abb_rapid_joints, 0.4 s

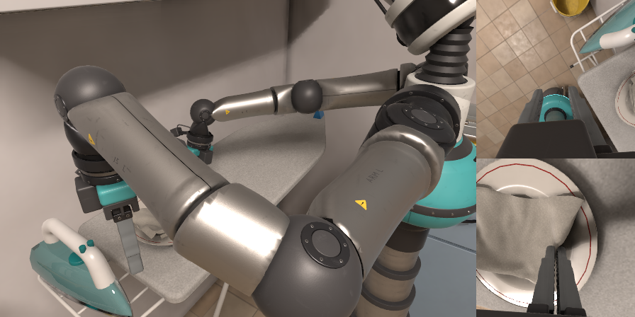R joints 77 -10 -82 39 -98 72 49, 509 141 918, 7 26 -96, -2 -96 -27, 3. L joints 106 92 -85 98 92 -111 70, 292 472 1098, 1 0 -100, 90 -45 0, 36. Torso joints 278. Camera -26 641 1435, 52 -70 -50, -81 -58 -3
T_ROB_R: MoveAbsJ [77.3,-9.7,-82.3,39.4,-98.2,72.4,49.3], vmax, fine, tool0;
T_ROB_R: g_MoveTo 2.6;
T_ROB_L: MoveAbsJ [106.2,91.5,-84.8,97.6,92.2,-110.9,69.9], vmax, fine, tool0;
T_ROB_L: g_MoveTo 35.8;
Set_torso [277.9];

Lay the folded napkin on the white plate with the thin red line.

T_ROB_R: MoveAbsJ [77.4,-9.7,-82.3,39.1,-98.2,72.4,49.0], vmax, fine, tool0;
T_ROB_R: g_MoveTo 0.0;
